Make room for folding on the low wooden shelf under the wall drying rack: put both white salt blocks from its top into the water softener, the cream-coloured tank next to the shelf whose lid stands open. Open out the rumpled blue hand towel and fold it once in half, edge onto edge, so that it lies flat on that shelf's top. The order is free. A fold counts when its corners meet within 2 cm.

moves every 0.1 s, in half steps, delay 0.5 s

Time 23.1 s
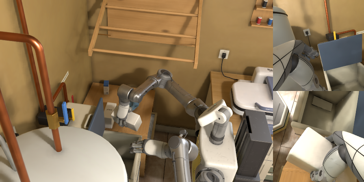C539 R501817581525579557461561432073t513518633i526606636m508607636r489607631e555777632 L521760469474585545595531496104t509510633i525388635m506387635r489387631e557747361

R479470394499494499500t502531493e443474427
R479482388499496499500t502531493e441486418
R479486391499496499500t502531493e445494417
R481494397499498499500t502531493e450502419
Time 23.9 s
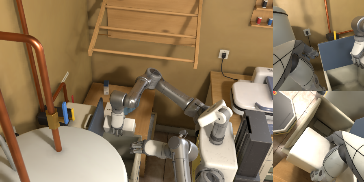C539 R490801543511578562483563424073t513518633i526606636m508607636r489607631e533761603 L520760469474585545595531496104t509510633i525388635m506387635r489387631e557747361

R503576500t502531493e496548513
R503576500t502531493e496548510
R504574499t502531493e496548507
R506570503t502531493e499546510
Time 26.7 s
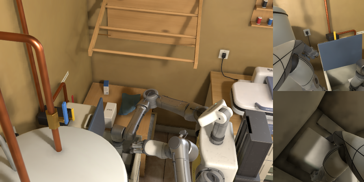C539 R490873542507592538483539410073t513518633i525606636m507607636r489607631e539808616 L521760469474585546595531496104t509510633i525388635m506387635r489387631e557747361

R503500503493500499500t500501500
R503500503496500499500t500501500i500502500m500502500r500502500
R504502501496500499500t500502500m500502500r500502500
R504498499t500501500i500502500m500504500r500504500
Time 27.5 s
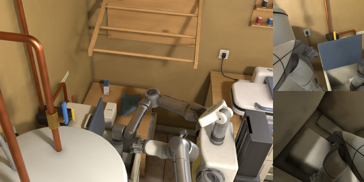C539 R490873544506594533482533407080t512512633i526609635m507609636r489608631e542809619 L521760469474585546595532496104t509510633i525388635m506387635r489387631e557747361

R500414477t498485497
R499406473t499496500m499500500
R499398473t500503501
R500396477
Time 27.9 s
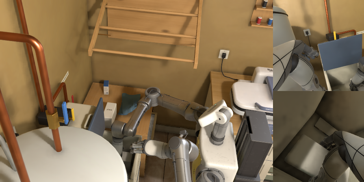C539 R489865542506595532482532407098t510499633i525613634m507612636r489613631e541804619 L521760469474585545595532496104t509510633i525388635m506387635r489387631e557747361

R501394482t500503501
R503394486
R503392494500502500500
R504396507500504500500e504438496
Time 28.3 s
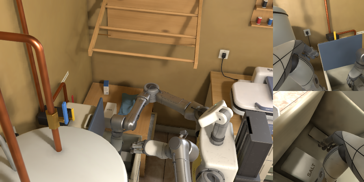C539 R489845536506594532482533407104t508487632i525613635m506612636r489613631e537793616 L521760469474585546595532496104t509510633i525388635m506387635r489387631e557747361

R509414537500512500500e523444517
R511434568500520500500
R514464593499526501500
R513488603499528501500
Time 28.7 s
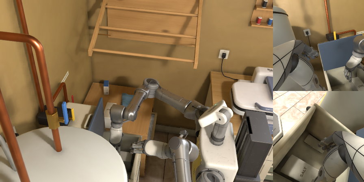C539 R489822533506594532482533407104t509490633i525613635m506612636r489613631e535780613 L521760469474585546595532496104t509510633i525388635m506387635r489387631e557747361

R513502609499528501500
R514506607500528500500
R513506606500528500500
R511506605500528500500
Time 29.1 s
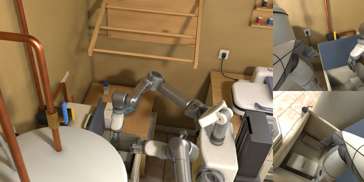C539 R491808546510595531469532410104t509490633i525613635m506612636r489613631e543772621 L521759469474585546595532496104t509510633i525388635m506387635r489387631e557747361

R507510606500530503500e568498540
R504514606500530503500e565496534
R497520605499532501500
R492526602499534501500
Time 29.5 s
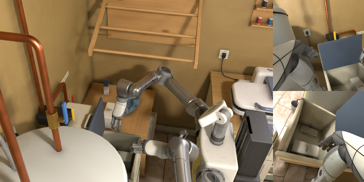C539 R494809569515595527451531419104t509490633i525613635m506612636r489613631e559773634 L521759469474585546595532496104t509510633i525388635m506387635r489387631e557747361

R483532599501534501500
R477538596501534501500
R472544591500534503500
R465546586500536503500
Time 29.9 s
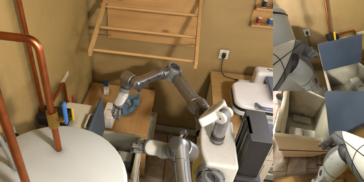C539 R494813592520596522433529432104t509490633i525613635m506612636r489613631e574772642 L521759469474585546595532496104t509510633i525388635m506387635r489387631e557747360

R458552582501536504500
R455556576501536504500e483526497
R451558572500536503500e476526493
R446560568500536503500
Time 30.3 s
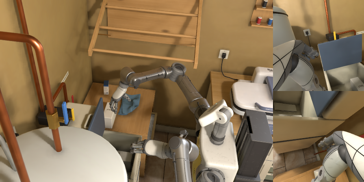C539 R490821613524596515417528452104t509490633i525613635m506612636r489613631e580776645 L521759469474585546595532496104t509510633i525388635m506387635r489387631e557747361

R445560567501534504500
R446560565501534504500
R451558564501534504500
R453554558501532504500
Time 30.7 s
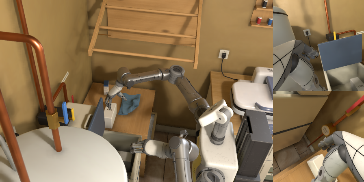C539 R480833631526596507407527476104t509490633i525613635m506612636r489613631e577781645 L521759469474585545595532496104t509510633i525388635m506387635r489387631e557746361

R462542544501524504500
R473528530503518503500
R486512514
R496500501501502501500
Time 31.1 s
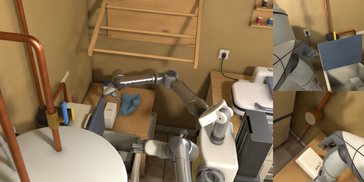C539 R469847646526597499403526501104t509490633i525613635m506612636r489613631e568789641 L521759469474585545595532496104t509510633i525388635m506387635r489387631e557746361

hold
hold
R500498497
hold
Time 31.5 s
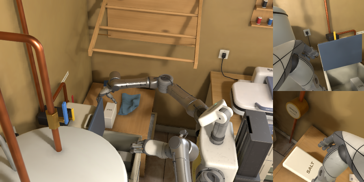C539 R463854653524597496404525515104t509490633i525613635m506612636r489613631e562794638 L521759469474585545595532496104t509510633i525388635m506387635r489387631e557746361

R503508497
R507524496500502500500
R511542497
R516558499500502500500
R517562497500502500500e508524503
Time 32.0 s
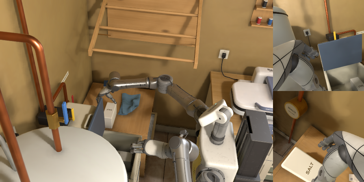C539 R462854653524597496404524515104t509490633i525613635m506612636r489613631e562794638 L521759469474585545595532496104t509510633i525388635m506387635r489387631e557746360

R516558496e510520501
R514548497500502503500
R513544496
R511538497
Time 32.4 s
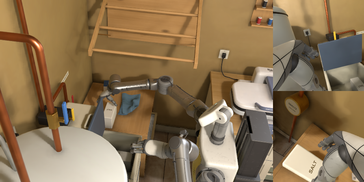C539 R464863653524597496404525516104t509490633i525613635m506612636r489613631e563798638 L521759469474585546595532496104t509510633i525388635m506387635r489387631e557746360

R510532499
R507522499
R506510497
hold
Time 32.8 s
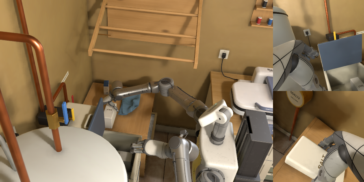C539 R467874652523597496404524517104t509490633i525613635m506612636r489613631e566802639 L521759469474585546595532496104t509510633i525388635m506387635r489387631e557747361

Ri500498501
Ri500497501
Rt501506501m500497500r500496500
Rt501508501i500497501m500495500r500495500
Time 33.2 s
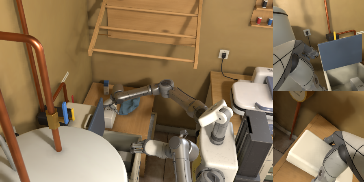C539 R468879652523597496404523517104t509490633i525614634m506612636r489613631e566805639 L521759469474585546595532496104t509510633i525388635m506387635r489387631e557747361

Rr500495500
Rt501504500m500496500r500495500
R506500500t501504500m500496500r500495500
Rt501504500m500501500r500499500
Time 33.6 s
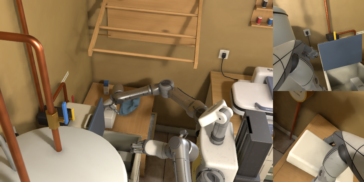C539 R468879652523597496404524517104t509491633i525614634m506612636r489612631e566805639 L521759469474585545595532496104t509510633i525388635m506387635r489387631e557747361

Rt501504500m500501500
Rt501504500
Rt501504500
Rt501504500
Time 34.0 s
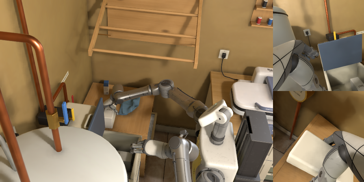C539 R468879652523597496404524517094t510500634i525613635m506607635r489607631e566805639 L521759469474585546595532496104t509510633i525388635m506387635r489387631e557747361

Rt501504500
Rt501504500
Rt501505500
Rt501505500
Rt501505500
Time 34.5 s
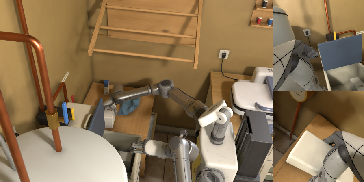C539 R468879652523597496404524517089t511506634i525613635m506609635r489608631e566805639 L521759469474585546595532496104t509510633i525388635m506387635r489387631e557747361

Rt501505500
Rt501504500
Rt499500500
Rt500513499i499490503m500495501r500496501
Rt502528495i499482504m500490500r500494501
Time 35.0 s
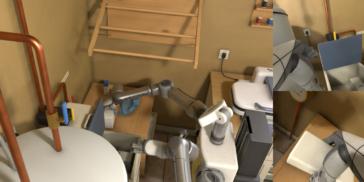C539 R468879652523597496404524517082t512512634i525613635m506609635r489608631e566805639 L521759469474585546595532496104t509510633i525388635m506387635r489387631e557747361

Rt503537490i499476504m500487500r500492501
Rt503536491m500487500r500492501
Rt502535491i499484503r500491501
Rt502534491
R504500501t502534491
Rt502535491
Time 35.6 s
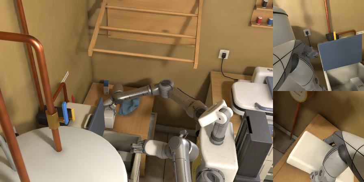C539 R468879652523597496404524517074t513517634i525607636m506607636r489608631e566805639 L521759469474585546595532496104t509510633i525388635m506387635r489387631e557747361

Rt502536491
Rt502536491
Rt502536491
Rt502536491
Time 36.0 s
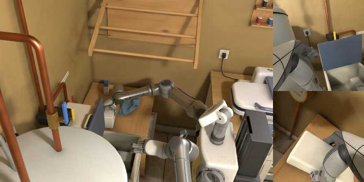C539 R468879652523597496404523517074t513517634i525607636m506607636r489607631e566805639 L521759469474585546595532496104t509510633i525388635m506387635r489387631e557747361

Rt502536491i499484503
R513498499500500494500t502536491
R530496496499500490500t502536491m500489500
R541492493497500483500t502536491
R544488493496502476500t502535491m500487500
R541486496496502467500t502534491r500490502
R535486496494502460500t502534491
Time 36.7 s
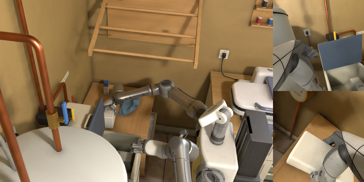C539 R468879652523597496404524517074t513517634i525608636m506607636r489607631e566804639 L521759469474585546595532496104t509510633i525388635m506387635r489387631e557747361

R531488497493500456500t502534491
R528490497491500452500t502534491
R524484496493502459500t502534491
R517476494496502473500t502534491
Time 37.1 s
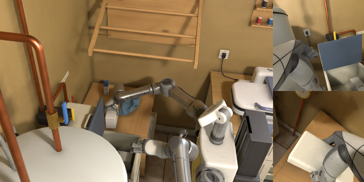C539 R475878651532595494407533516075t513517634i526609636m507608635r489608630e568802640 L521759469474585545595532496104t509510633i525388635m506387635r489387631e557747361

R511462497497502486500t502534491
R506446500t503535491i498479504m500488501r500493501
R500434497t503535491
R497432497t503535490e484470493
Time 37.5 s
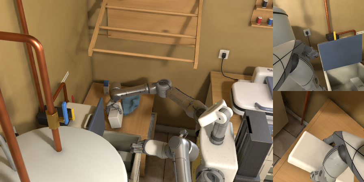C539 R480876650554583491418555514075t513518633i526609636m506608635r489609631e558802634 L521759469474585545595532496104t509510633i525388635m506387635r489387631e557747361

R492426497t503535490e482466490
R493442499t503535491
R494460497t503535491
Rt503535491
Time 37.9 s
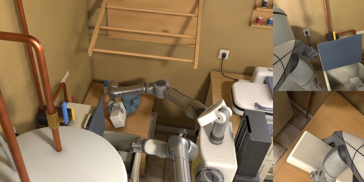C539 R483873650561578489423562513074t513518634i526608636m507608635r490608631e557799634 L521759470474585545595531496104t509510633i525388635m506387635r489387631e558747360

Rt503535491
Rt503535490
Rt503535490
Rt503535491
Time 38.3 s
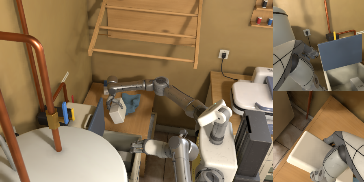C539 R482863650561578488423562513074t513518633i526608636m507608635r489609631e556795634 L521759469474585545595531496104t509510633i525388635m506387635r489387631e558747360

R501480496t503535491
R504474484503494500500t503535491
R506464469504486501500t503535490
R508454452503478503500t503535490
R514446441503474503500t503535491
